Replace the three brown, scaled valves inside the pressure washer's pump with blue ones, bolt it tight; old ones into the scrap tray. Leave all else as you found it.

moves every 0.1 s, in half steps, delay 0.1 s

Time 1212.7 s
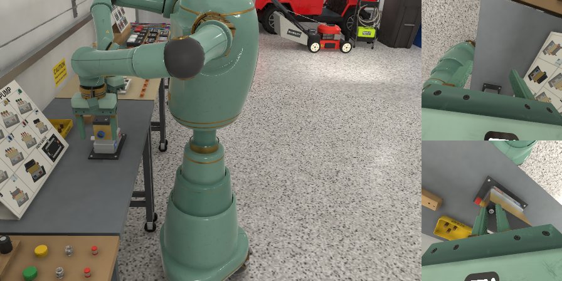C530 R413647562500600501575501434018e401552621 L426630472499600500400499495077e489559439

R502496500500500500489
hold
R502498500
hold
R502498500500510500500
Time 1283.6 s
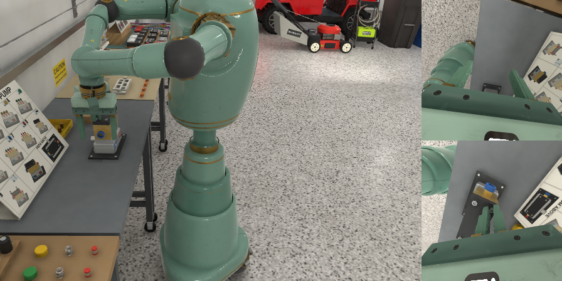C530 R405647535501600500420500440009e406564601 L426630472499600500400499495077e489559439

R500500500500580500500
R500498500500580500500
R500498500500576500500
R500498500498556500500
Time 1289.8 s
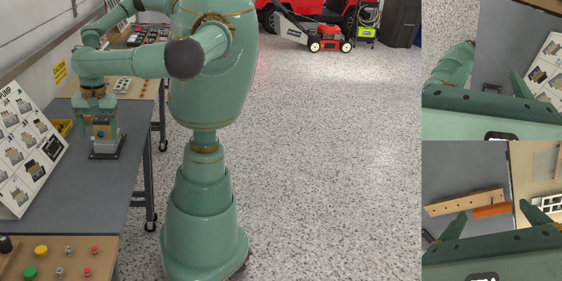C530 R371655650499600500497500600110e423567688 L426630472499600500400499495077e489560439

R502510502
R500512502
R500512500
R500510500
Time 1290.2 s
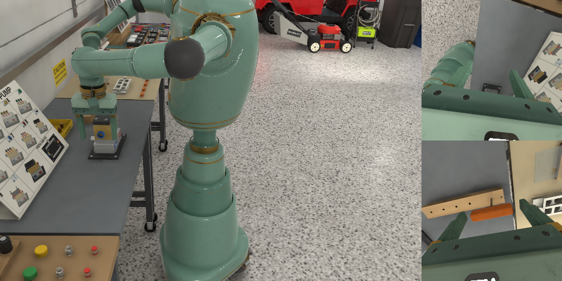C530 R371658650499600500497500600110e422568688 L426630472499600500400499495077e489560439

R502510502
R502512502
R500512500
R500510500
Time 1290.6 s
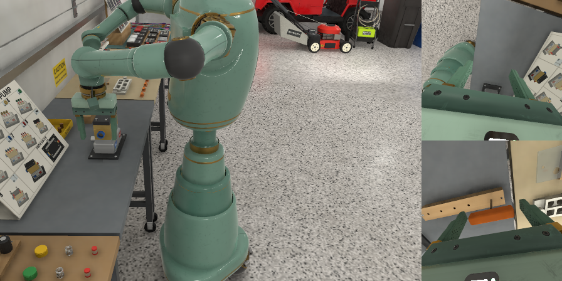C530 R371661650499600500497500600110e422569687 L426630472499600500400499495077e489560439

R502510500
R502508500
R500504500
hold
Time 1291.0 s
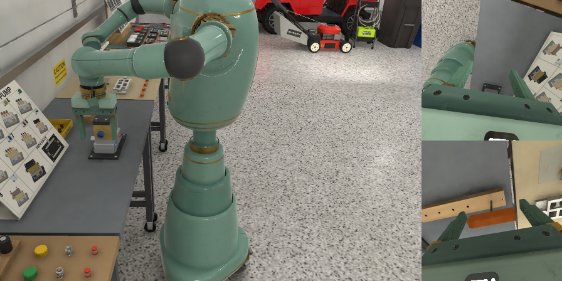C530 R372663650499600500497500600110e421570687 L426630472499600500400499495077e489560439

hold
R500498500500500500460
R500498500500500500460
R500498500500500500460
R500498500500500500460
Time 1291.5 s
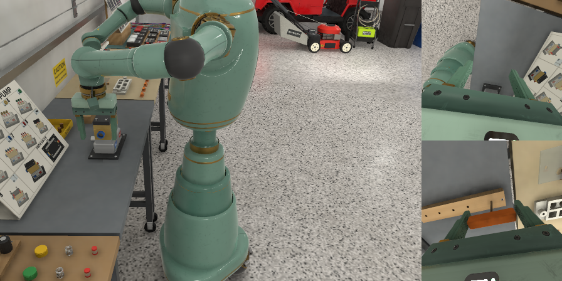C530 R371663650499600500497500600079e421570687 L426630472499600500400499495077e489560439

R500498500500500500490
R502498500500500500490
R502500500500500500490
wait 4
R500484500
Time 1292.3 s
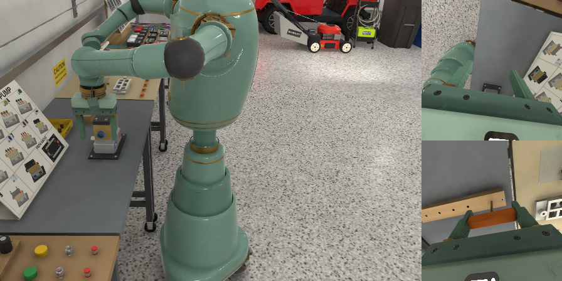C530 R371663650499600500497500600079e421570687 L426630472499600500400499495077e489560439

R500468500
R502464500
R502464500
R502464500
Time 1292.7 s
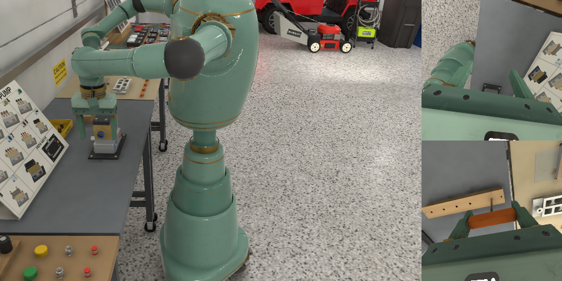C530 R371657650499600500497500600079e423568688 L426630472499600500400499495077e489560439

R500464500
R500466500
R500468498
R502472491502496500500
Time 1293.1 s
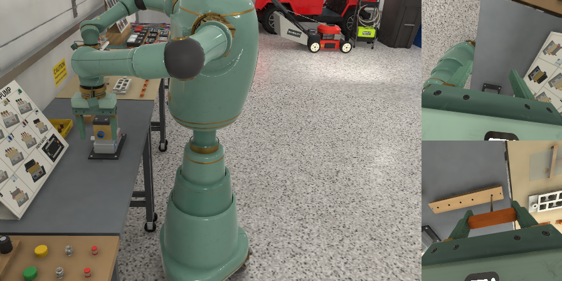C530 R371649650499600500497500600079e424565690 L426630472499600500400499495077e489560439

R507472484502494500500
R513460471500490500500
R518448458500486498500e497474496
R519440450500484498500e492470491
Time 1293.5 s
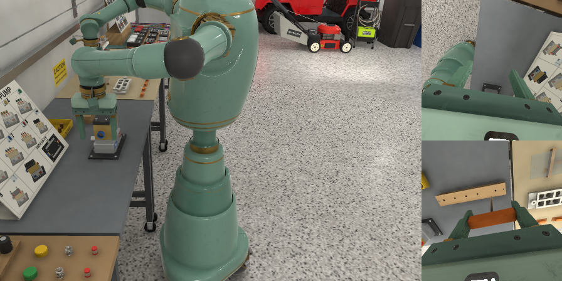C530 R373641645499600500491499600079e425563690 L426630472499600500400499495077e489560439

R519438448500482498500e490472488
R521438447500482500500e489474484
R521440447500482500500
R524450443500484498500
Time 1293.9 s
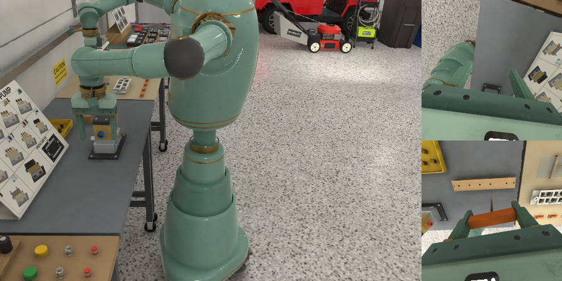C530 R377628633499600501478499597079e423556688 L426630472499600500400499495077e489559439

R527460436500484498500
R528478432500482500500
R529490427498482500500
R529496425498482498500
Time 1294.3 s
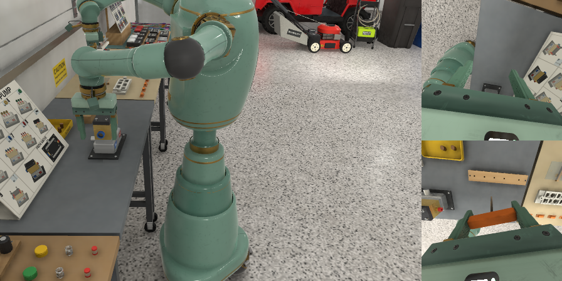C530 R383621619499600501465499594079e418552682 L426630472499600500400499495077e489560439

R529496425500482498500
R531498425500482500500
R530498423498482500500
R530498423498484500500e472488438
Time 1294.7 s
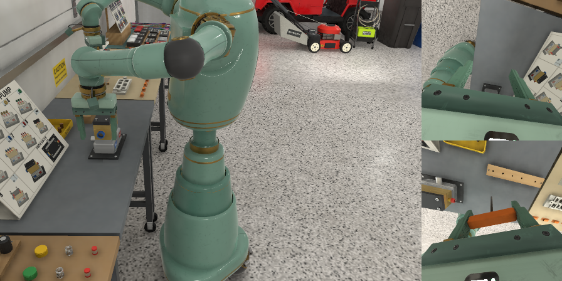C530 R389620602499600501452499588079e411551671 L426630472499600500400499495077e489560439

R530500423498484500500e473490434
R530500421500482500500
R530500421500482500500
R533502425498484500500
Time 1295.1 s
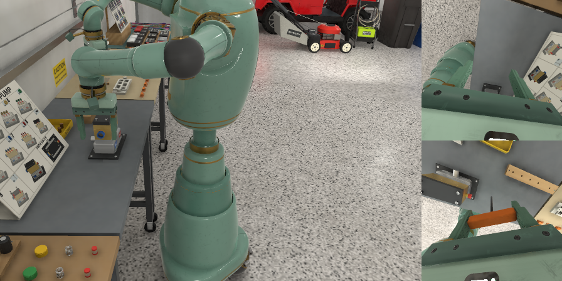C530 R396621585500600501441499581079e405549656 L426630472499600500400499495077e489559439

R531504427498484500500
R529508429498486500500
R528510432498488500500
R521508447500492500500
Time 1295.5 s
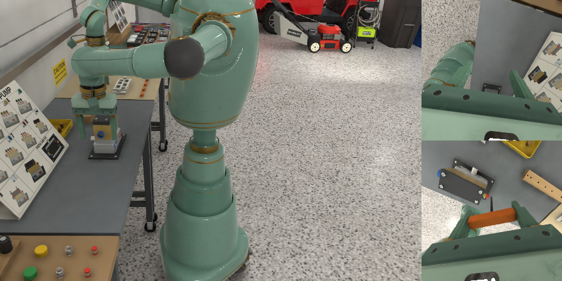C530 R402622568499600500432500574079e401550640 L426630472499600500400499495077e489559439

R512504467500496500500
R506500487
hold
hold
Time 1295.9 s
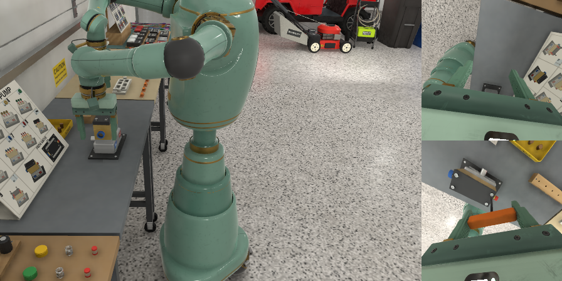C530 R405623562499600500430499572079e401551632 L426630472499600500400499495077e489559439

R500500500
R500500500500498500500
R498502500500490500500
R496504499498484500500
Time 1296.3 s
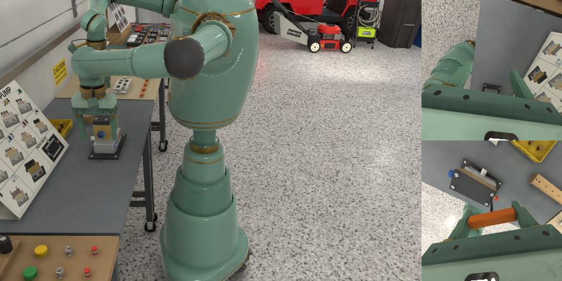C530 R404623562499600500429500570079e401551632 L426630472499600500400499495077e489559439

R496506499498482500500
R496504501500482500500
R498504500500484500500
R500502500500488500500
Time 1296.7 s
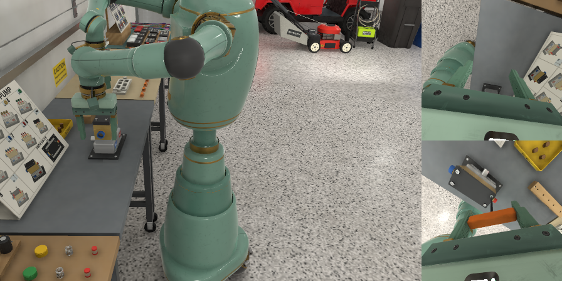C530 R403625562500600499420500560079e401551632 L426630472499600500400499495077e489559439

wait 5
R502500502
hold
R502500500
hold
R502502500
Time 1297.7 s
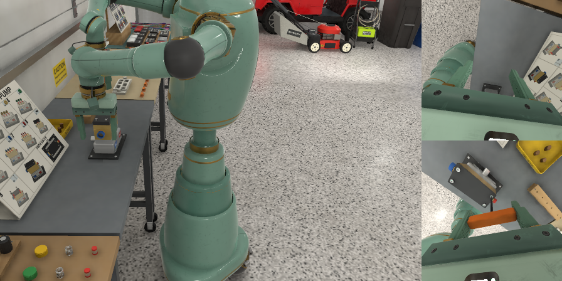C530 R404625562500600499418500557079e400551632 L426630472499600500400499495077e489559439

R500504500
R500506500
R500506500
R502506502
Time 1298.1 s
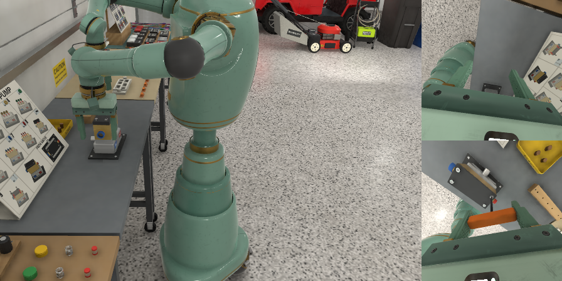C530 R404626562500600499418500557079e400552632 L426630472499600500400499495077e489559439

R500500500
hold
hold
hold
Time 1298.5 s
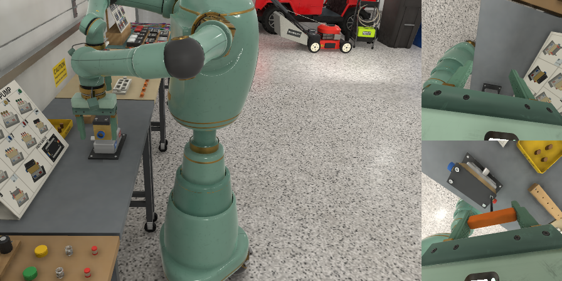C530 R404626562500600500418500557079e400552631 L426630472499600500400499495077e489559439

hold
hold
R500498500498500500500
R502498500498502500500
R502498500498506500500
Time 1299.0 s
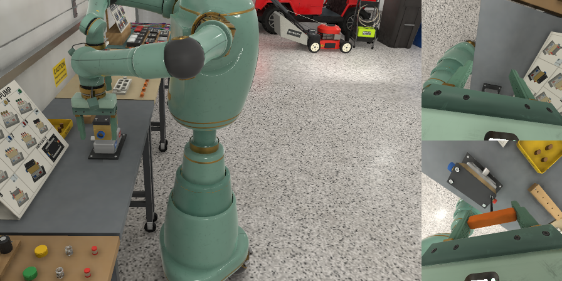C530 R404626562500600500418500557079e400552632 L426630472499600500400499495077e489559439

R502498502498506500500
R502498500500506500500
R500500500500508500500
R500500500500508500500
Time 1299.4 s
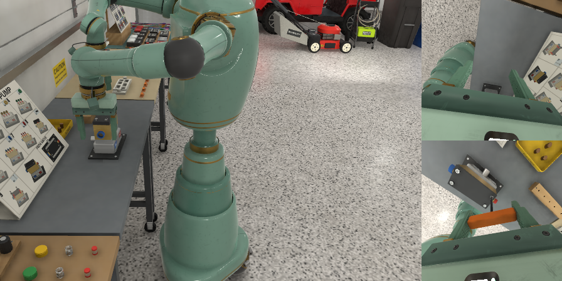C530 R404626562500600499421500561079e400552632 L426630472499600500400499495077e489559439

R500500500500506500500
R500500500500506500500
R500500500500506500500
R500500502500506500500
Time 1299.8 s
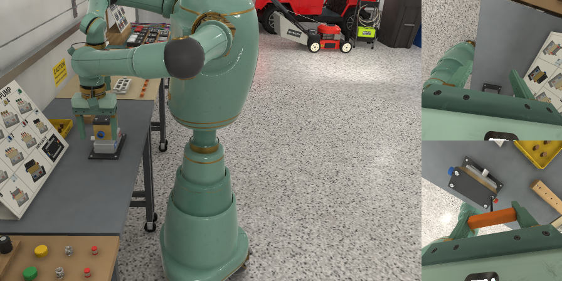C530 R404626562500600499424501565079e400553632 L426630472499600500400499495077e489559439

R500500502500508500500
R500500502500508500500
R500500502500506500500
R502500502500506502500
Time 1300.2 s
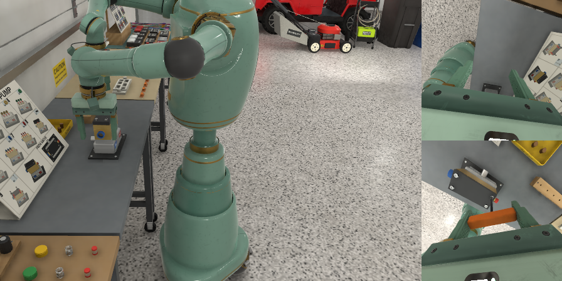C530 R404626562500600499428501569079e400553632 L426630472499600500400499495077e489559439

R502500498502508502500
R500500498502506500500
R500500500500506500500
R500500502498508500500
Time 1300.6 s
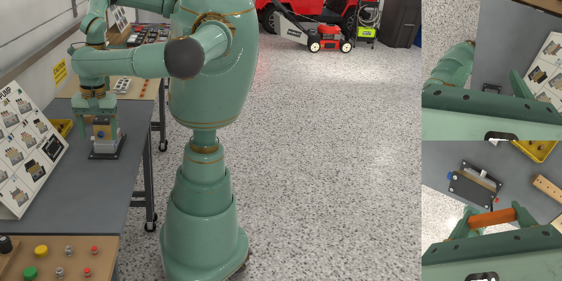C530 R404626562500600500431500572079e400553632 L426630472499600500400499495077e489559439

R500500502498506500500
R500500500500506500500
R500500502500506500500
R500500502500508500500
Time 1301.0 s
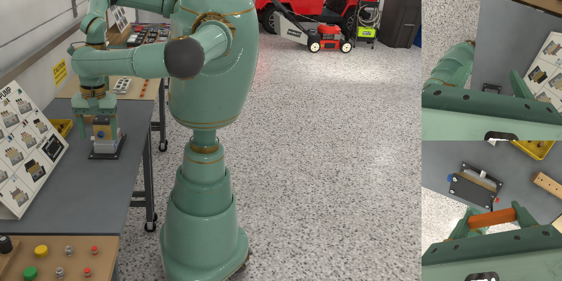C530 R404626562500600499435501576079e400553632 L426630472499600500400499495077e489559439

R500500502500508500500
R500500500500506500500
R500500500500506500500
R500498500500506500500
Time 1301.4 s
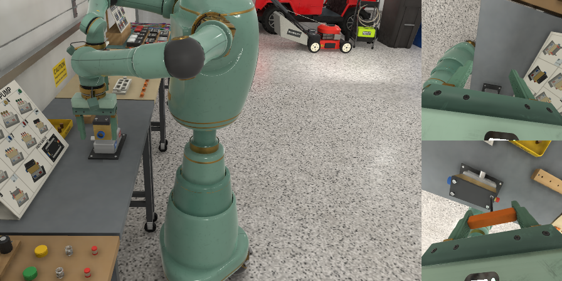C530 R404626562500600499439501579079e400554633 L426630472499600500400499495077e489559439

R502498500500506502500
R502500500500508502500
R500500500500508500500
R500498502500506500500
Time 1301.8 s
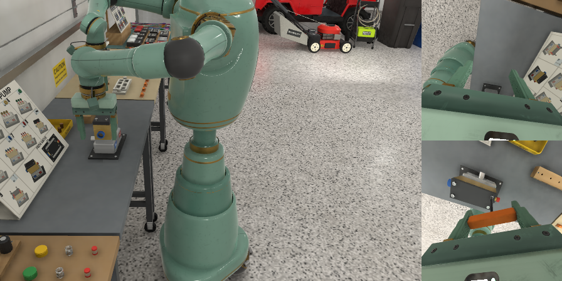C530 R404626562499600499443500582079e400554632 L426630472499600500400499495077e489559439

R500498502500506500500
R502498500500506500500
R502500500500506500500
R500500500500508500500
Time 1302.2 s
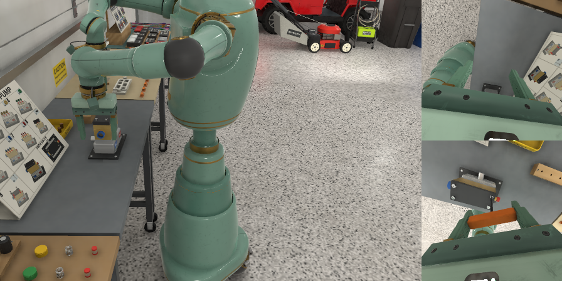C530 R404626562499600499447501585079e400554633 L426630472499600500400499495077e489559439

R500500500500508500500
R500500500500506500500
R500500500500506500500
R502500500500506500500
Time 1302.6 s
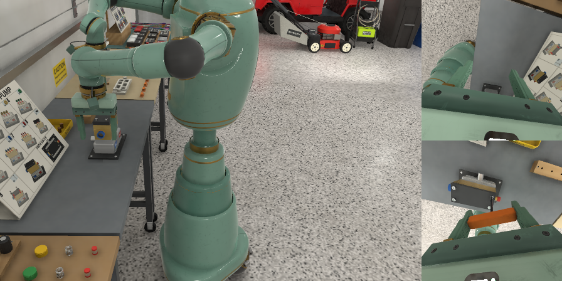C530 R404626562499600499452500588079e400554633 L426630472499600500400499495077e489559439

R502500500500506500500
R502500500500508500500
R502500500500508500500
R500498502500506500500
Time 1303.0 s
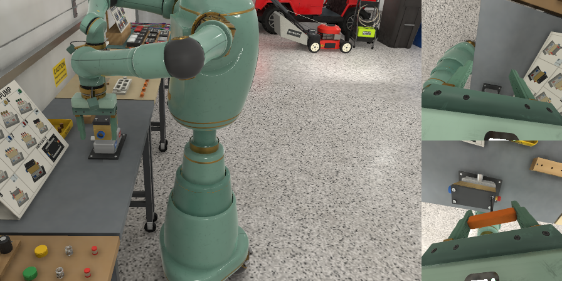C530 R404626562499600499457500590079e400554632 L426630472499600500400499495077e489559439

R498498502500506498500
R500498502500508498500
R502500500500508500500
R502500500500506502500
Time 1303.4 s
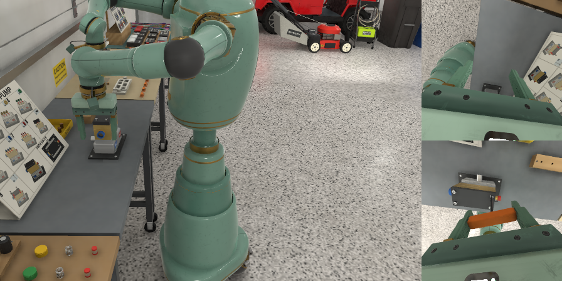C530 R404626562500600499462501592079e400555633 L426630472499600500400499495077e489559439

R500498500500506500500
R500498502500506500500
R500500502500506500500
R500500500500508500500
